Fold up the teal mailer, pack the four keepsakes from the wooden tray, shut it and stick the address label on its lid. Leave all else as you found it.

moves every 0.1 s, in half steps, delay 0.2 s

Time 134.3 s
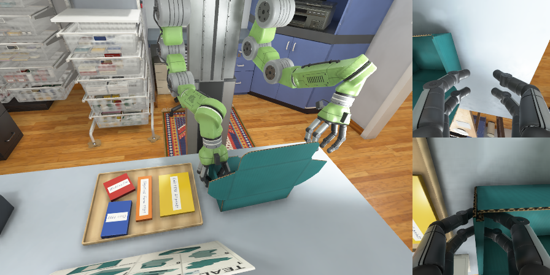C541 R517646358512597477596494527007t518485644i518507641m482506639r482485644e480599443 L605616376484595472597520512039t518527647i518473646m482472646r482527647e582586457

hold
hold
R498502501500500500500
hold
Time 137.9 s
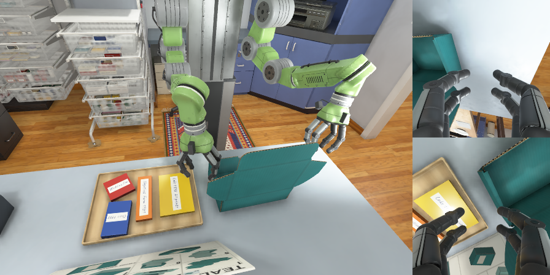C541 R502625351513598485594483470057t519463646i518536646m482537647r482463646e479585434 L605616376484595472597520512039t518527647i518473646m482472646r482527647e582586457

R450506491513568500500t500499500i500501500m500501500r500499500
R449512494512568503500t500494500i500506500m500506500r500494500
R451518496514566504500t500499500i500501500m500501500r500499500
R462534497514564504500t500494500i500507500m500507500r500493500
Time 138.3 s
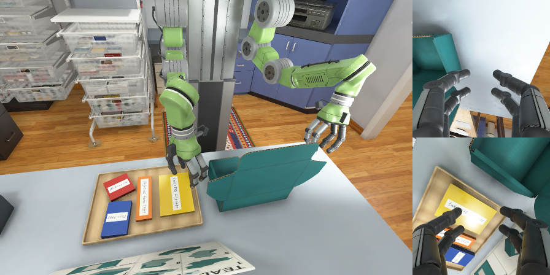C541 R493625349507599488572486432065t519459646i518540646m482540647r482460646e477581430 L605616376484595472597520512039t518527647i518473646m482472646r482527647e582586457

R476552499514560504500t500490500i500511500m500511500r500489500
R490546500510542503500t500485500i500516500m500516500r500484500
R496522501t500484500i500517500m500517500r500483500
R500504503498504501500t500485501i500518500m500518500r500482500
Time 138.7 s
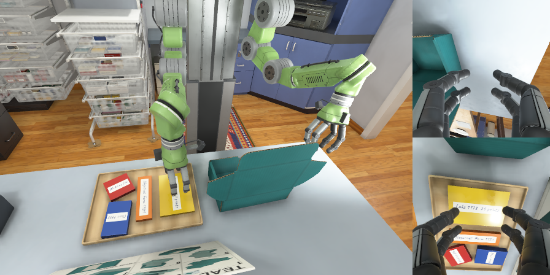C541 R484632348501600498529498404078t519453647i518547647m482547647r482453647e476579426 L605616376484595472597520512039t518527647i518473646m482472646r482527647e582586457

Rt500485500i500516500m500516500r500484500
R500500503
Rt500494500
Rt500497500i500501500m500501500r500499500
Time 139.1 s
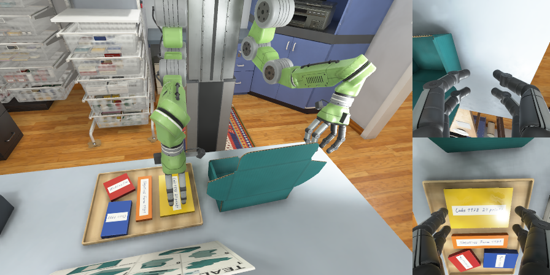C541 R483635348500600499520499402122t519432647i518570647m482570647r482430647e476579425 L605616376484595472597520512039t518527647i518473646m482472646r482527647e582586458

Rt500494497i500506497m500505497r500495497
Rt500485491i500515492m500515492r500485492
Rt500478485i500523486m500523486r500477486
Rt500478483i500523484m500523484r500477484
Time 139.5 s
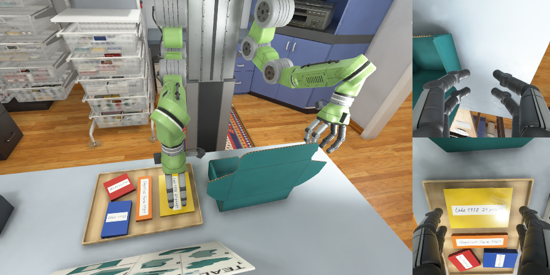C541 R483635348500600499521499402126t519424646i518575646m482575646r482425646e476579425 L605616376484595472597520512039t518527647i518473646m482472646r482527647e582586457

hold
Rt500495495i500508494
Rt500499499
hold
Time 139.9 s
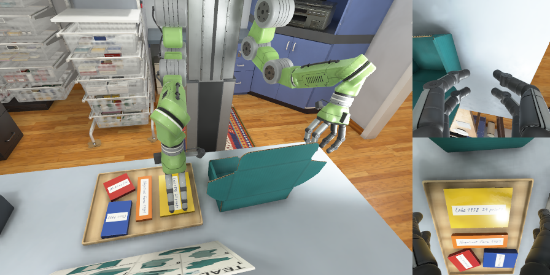C541 R483635348500600499521499402126t519400628i518599631m482599631r482401631e476579425 L605616376484595472597520512039t518527647i518473646m482472646r482527647e582586457

R500506503t500504503i500496503m500496503r500503502
R499526506t500503502r500504503e500518500 Le500496497
R501546507502500499500t500507504i500490507m500489507r500511507
R499554506t500503503i500496502m500495503r500505503
